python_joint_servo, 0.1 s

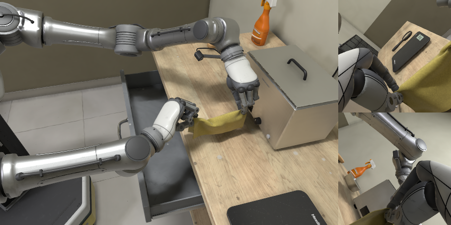R joints 92 9 -87 44 -144 -28 -144, 722 325 991, 44 74 -51, -21 64 74, 0, tips 16 36 134, 19 49 134, 7 49 68, -11 47 60. L joints 54 51 -15 68 80 -66 -38, 828 425 983, 34 -8 -94, -68 67 -30, 0, tips 18 -44 132, 18 -59 133, 7 -48 68, -11 -46 60. Torso joints 637. Camera 906 -113 1494, -36 59 -72, 85 52 0
right.servo_j([1.610, 0.160, -1.522, 0.775, -2.510, -0.486, -2.506])
right.gripper.move(0.000)
right.move_thumb(0.016, 0.036, 0.134)
right.move_index(0.019, 0.049, 0.134)
right.move_middle(0.007, 0.049, 0.068)
right.move_ring(-0.011, 0.047, 0.060)
left.servo_j([0.951, 0.896, -0.264, 1.184, 1.388, -1.152, -0.668])
left.gripper.move(0.000)
left.move_thumb(0.018, -0.044, 0.132)
left.move_index(0.018, -0.059, 0.133)
left.move_middle(0.007, -0.048, 0.068)
left.move_ring(-0.011, -0.046, 0.060)
torso.move(0.637)

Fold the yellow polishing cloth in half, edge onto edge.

right.servo_j([1.609, 0.161, -1.522, 0.778, -2.509, -0.484, -2.508])
right.move_thumb(0.018, 0.056, 0.127)
right.move_index(0.022, 0.033, 0.126)
left.move_thumb(0.022, -0.077, 0.114)
left.move_index(0.024, -0.028, 0.116)
left.move_ring(-0.011, -0.046, 0.061)
